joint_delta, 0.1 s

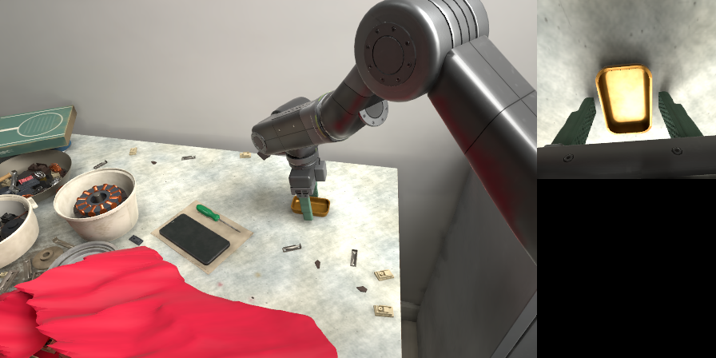R joints -6 68 55 -6 64 -36, 699 -20 18, -11 -11 -99, 70 -71 0, 70. Torso joints 430. Camera 183 368 613, 69 -37 -63, -51 -86 -5

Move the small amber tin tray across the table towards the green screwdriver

R500476505501519498500
